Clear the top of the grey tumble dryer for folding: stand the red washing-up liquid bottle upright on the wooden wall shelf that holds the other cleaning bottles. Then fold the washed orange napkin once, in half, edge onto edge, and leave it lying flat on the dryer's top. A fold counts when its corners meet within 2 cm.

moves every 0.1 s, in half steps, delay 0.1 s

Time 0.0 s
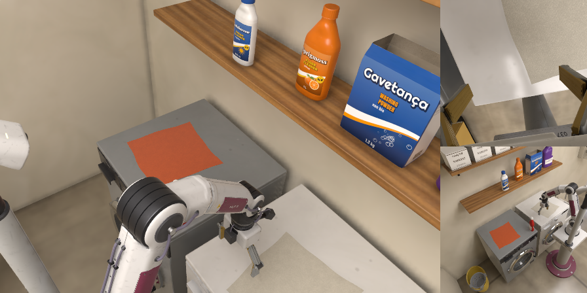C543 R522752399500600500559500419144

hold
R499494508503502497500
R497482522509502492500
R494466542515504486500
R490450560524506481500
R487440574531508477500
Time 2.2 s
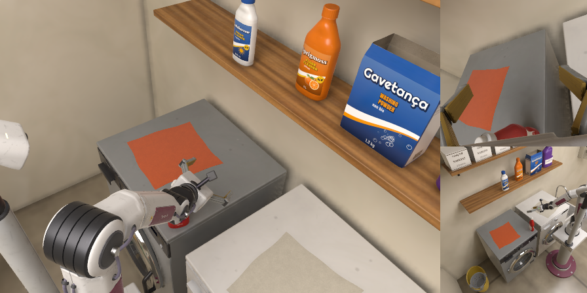C543 R499716448537547580576535445144

R402436576534490486500
R398438575530494491500
R394444574527498496500
R389452570521502501500
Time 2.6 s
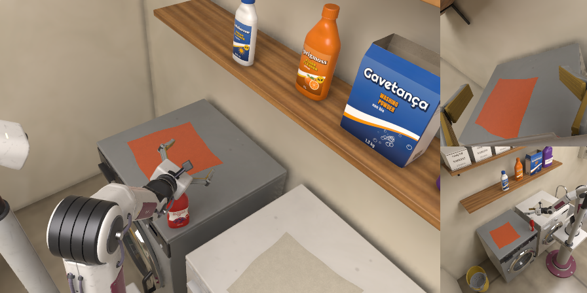C543 R483705460535527590581538456144

R382464565516506503500
R377480555511508506500
R371498544505512510500
R372522528498516512500
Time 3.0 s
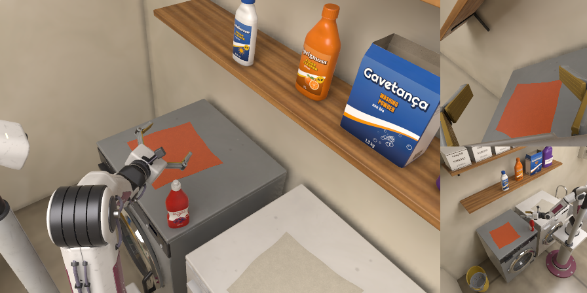C543 R465699472538518591580543458144

R375546512492522512500
R396572490484528509500
R423590467478534503500
R454598448475538498500
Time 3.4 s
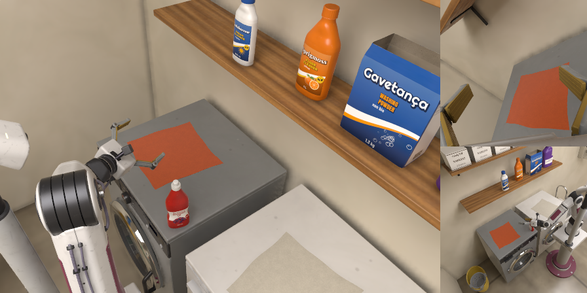C543 R445704475547524585571547448144

R479600438473538493500
R501594429474538489500
R518588424474538485500
R527580421474538483500
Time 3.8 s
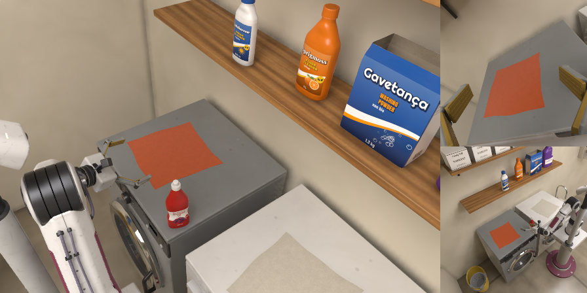C543 R439720466564533569559536428144

R534572419473538480500
R541564419474538476500
R543558418475536474500
R546552421479534474500
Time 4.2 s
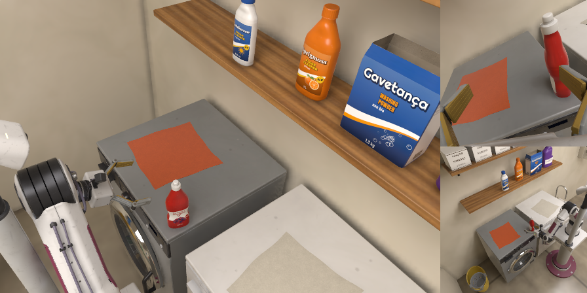C543 R444732453580534549545519413144

R547544430481530475500
R543536447487524476500
R538528464492516480500
R525520481496510488500
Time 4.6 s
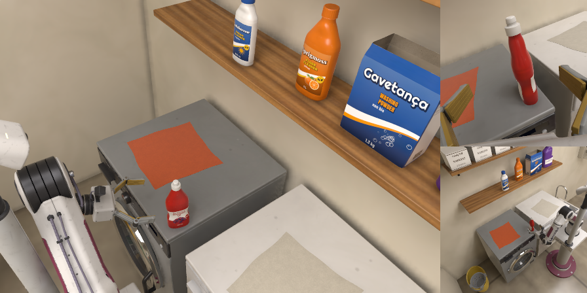C543 R451740441591526531532504405144

R513512492
R505504498499502497500
hold
hold
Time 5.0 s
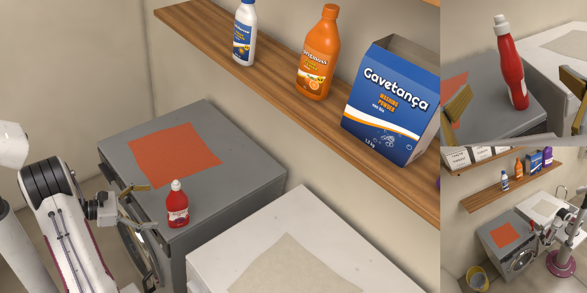C543 R455743438594521527528500404144

R502502501
R511506506501502498500
R525510513501504496500
R546516520502506494500
R561520525503508492500
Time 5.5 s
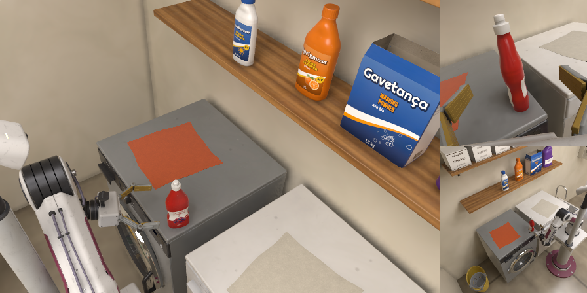C543 R456743439594520526527500404144

R569520526
R568518523502504494460
R556512517501502498460
R542510512501502498460
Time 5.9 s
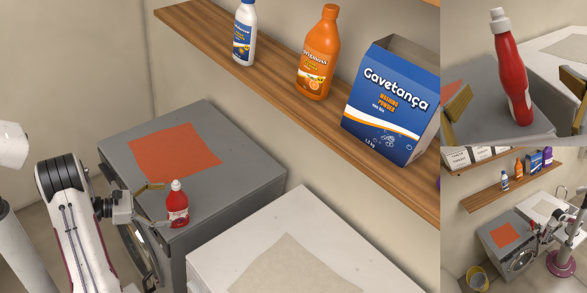C543 R466746443596516523523500403144

R525504507500500500460
R511502504500500500460
R504500501500500500460
R500500500500500500460
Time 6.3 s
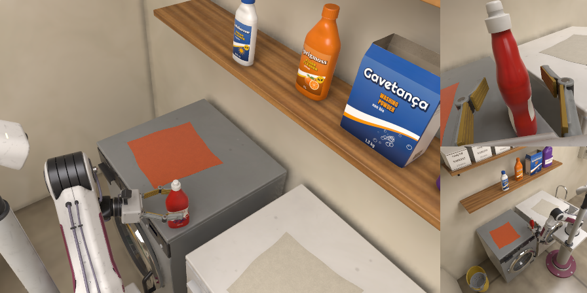C543 R472748444596516522522500403085

R500500500500500500460
R500500500500500500490
R500500500500500500490
R500500500500500500490
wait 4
R500484500
R502464501
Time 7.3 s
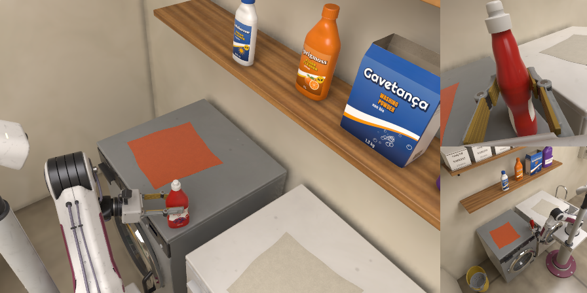C543 R472748445596516522522500402049

R507434504500498500500
R514412509500496500500
R522388516501494498500
R528374522501492498500
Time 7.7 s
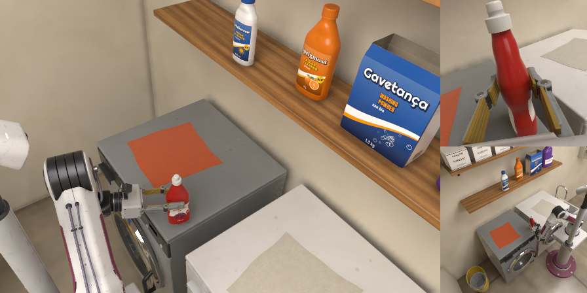C543 R473740445596516523523500403049

R537366528501492498500
R542366531501490498500
R546366533501488498500
R548368533501488498500
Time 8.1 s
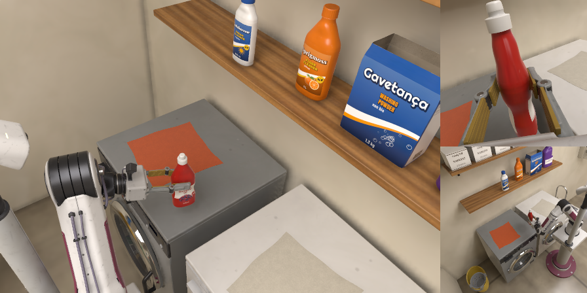C543 R478719449595516527527500404049

R550368534501486498500
R552368535501486498500
R550368532501486498500
R548366531503488499500
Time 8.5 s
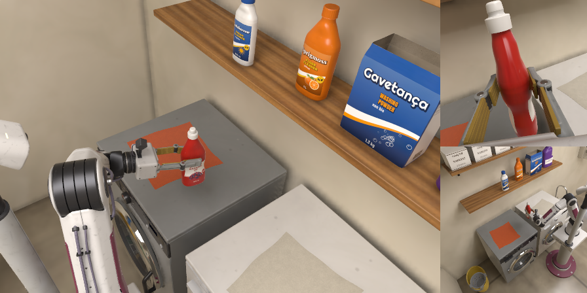C543 R487698455593516534534500406049

R547364529503488499500
R546364526503486499500
R544362519501486498500
R539362516501486498500
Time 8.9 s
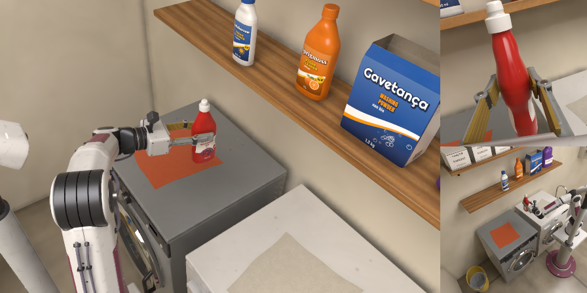C543 R495676460590516540541500409049

R537360510501486498500
R535358508501486498500
R536358506501486498500
R537360504503486499500
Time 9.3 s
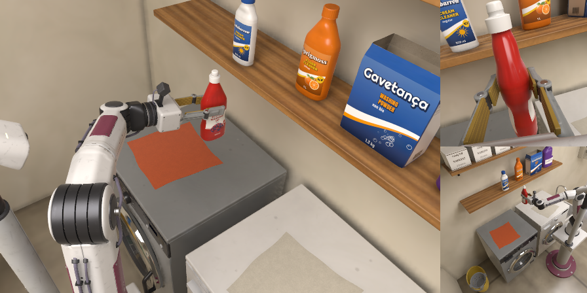C543 R501654462587516547548500412049

R542362508503484499500
R548364514503482499500
R561372525501480498500
R572384535501480498500
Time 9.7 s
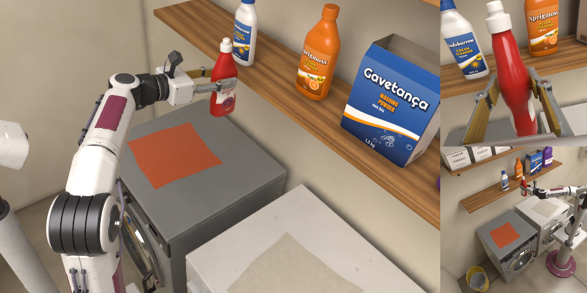C543 R508632464582517554555500416049

R586402551501478496500
R594420564503476497500
R602440573503476497500
R604456578503476497500
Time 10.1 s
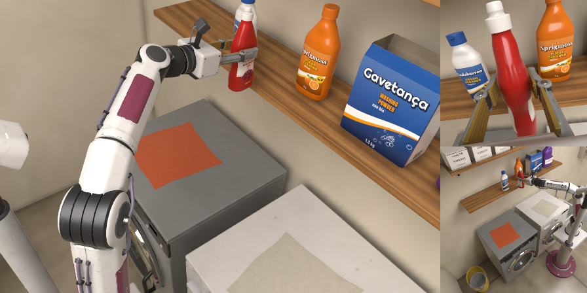C543 R523614472574517565566500425049

R600476577503478499500
R595494575503480499500
R578514563503484499500
R561532551503488499500
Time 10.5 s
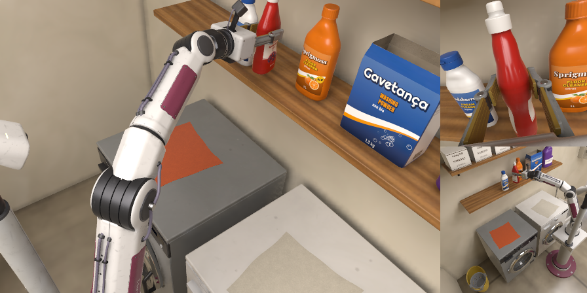C543 R537610483566517573574500433049

R538540532
R519540517
R508528507
hold
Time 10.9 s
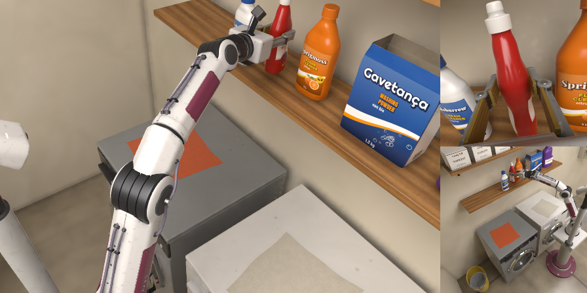C543 R545615490563515576577500437049

R500506500
hold
hold
hold
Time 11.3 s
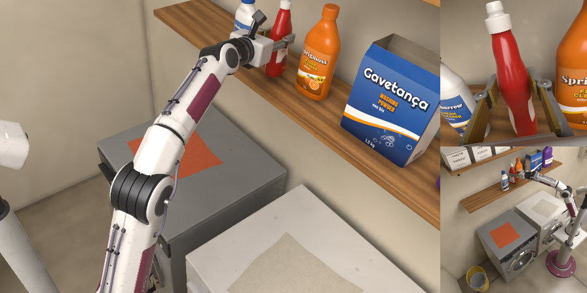C543 R546618490563516576577500437049

R500500500
R500504500
R500510500
R500512500
R500514500
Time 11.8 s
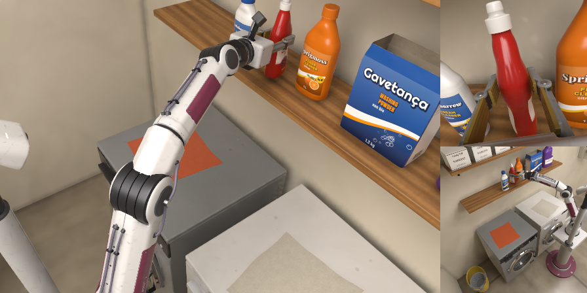C543 R546619490563516576577500437049

R500514500
R498514499
R498514499
R498512499
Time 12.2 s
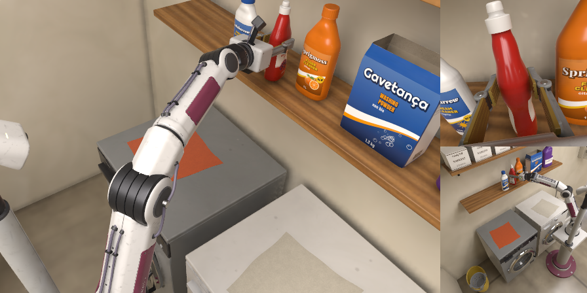C543 R546621490563516576577500437049

R500512500
R500512500
R500516500
R500498500
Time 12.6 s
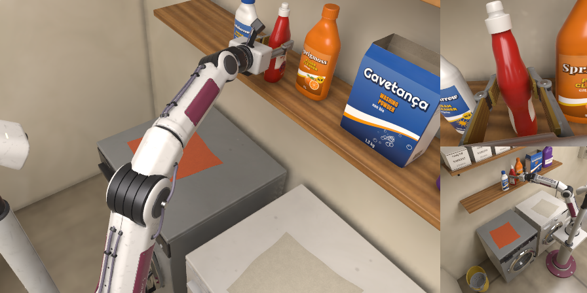C543 R545622490563515577577500437049

hold
hold
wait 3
R500500500500500500527
hold
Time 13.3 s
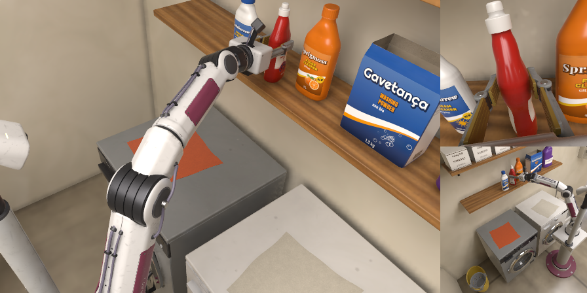C543 R546622490563516576577500437049

hold
hold
hold
hold
hold
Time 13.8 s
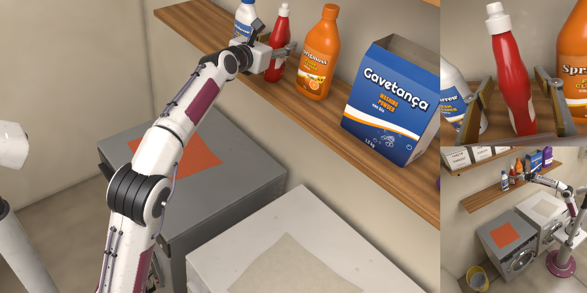C543 R546622490563515576577500437076

hold
R496500494
R486498480
R467494461
R443494438497500501500
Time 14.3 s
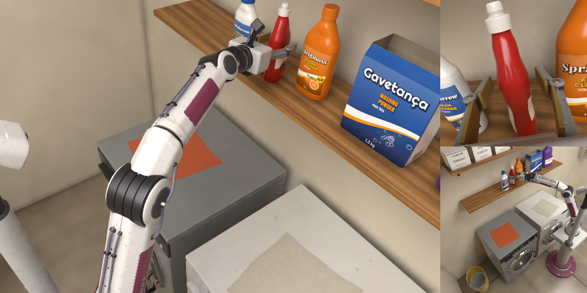C543 R545622489563515576577500437076

R421502428497500503534
R404524435490502509500
R395552460487504514500
R396574490483508519500
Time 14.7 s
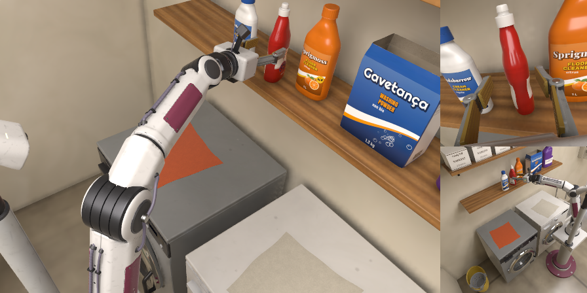C543 R534622479562517576577500437077

R398590514480510521500
R399598529478512520500
R401600536476512519500
R401598536479512518500
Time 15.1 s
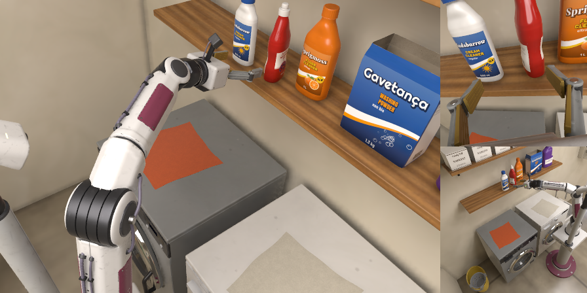C543 R517635479564531571574502433110

R403598536480514516500
R402598534480514514500
R404600535481514512500
R406600533483512511500
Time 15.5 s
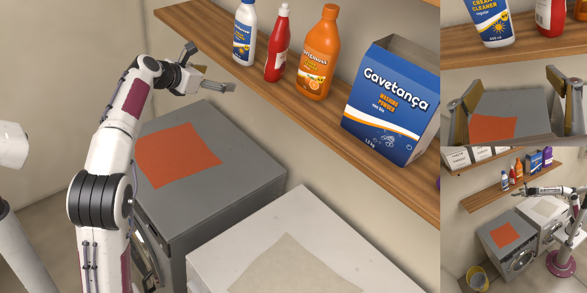C543 R501651485565545561568501427110

R410604535485510512500
R416608537487510513500
R423614539487508513500
R429616541489506513500
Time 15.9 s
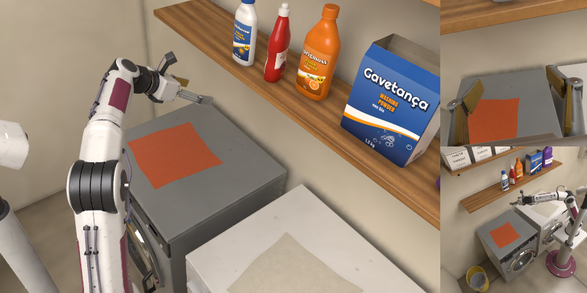C543 R486668491566554553563498423110

R435620541491506514500
R440622541493506514500
R443624542493506514500
R444624540494504513500
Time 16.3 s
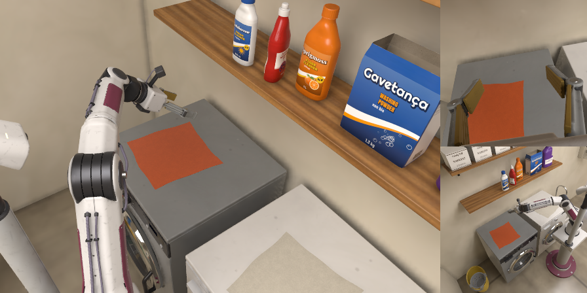C543 R475688497563561547560499420110

R442624539492504512500
R440622534492504512500
R438622534492506512500
R432622532492506510500
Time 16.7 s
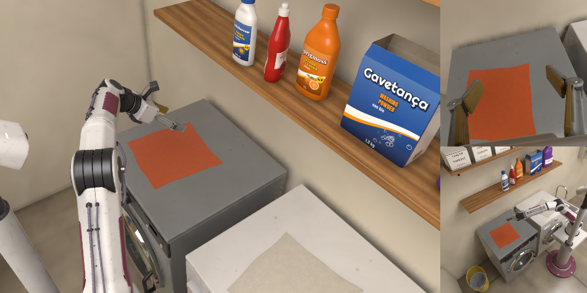C543 R466708504560568542558499418110

R430620531492508510500
R426618530492506510500
R424618529492506510500
R424618529494506511500
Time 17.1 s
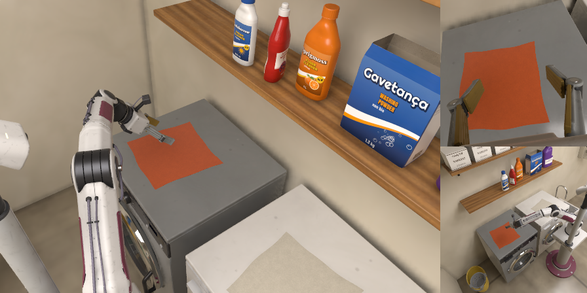C543 R454727509558573536554499416110

R424618529494506511500
R430620527495506513500
R437620523496506511500
R450616517497504509500
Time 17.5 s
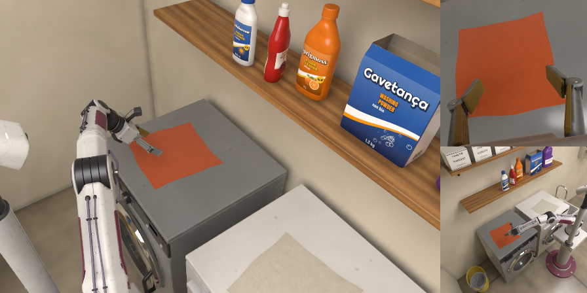C543 R442747514555578531551499414110

R464602511497502508500
R479580505
R489556502
R494532500
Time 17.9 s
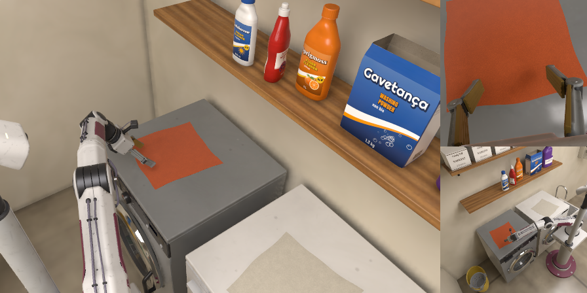C543 R435764516552581529549499413110

R497514501
hold
hold
hold
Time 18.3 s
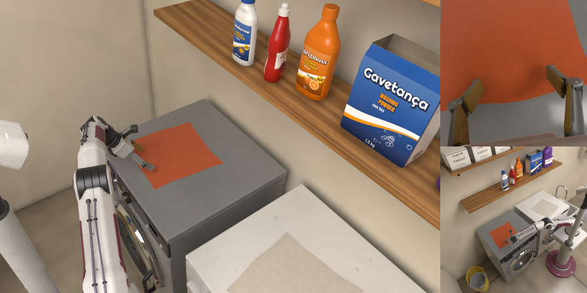C543 R435768516551581529550500413110

R500502500
R500506500
R500510500
R500514500
R500516500
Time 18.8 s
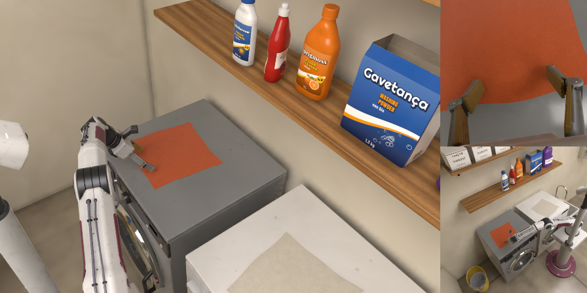C543 R435769516551581529550500413110

R500516500
R500516500
R500516500
R500516500
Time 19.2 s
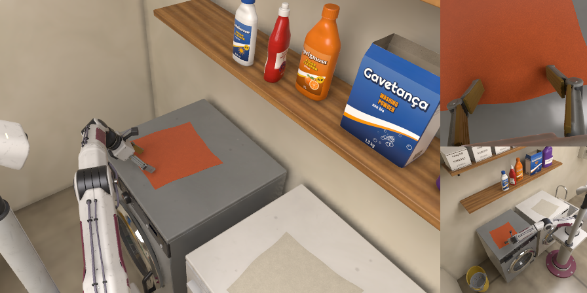C543 R435772516551581529549500413110

R500514500
R500500500
hold
hold
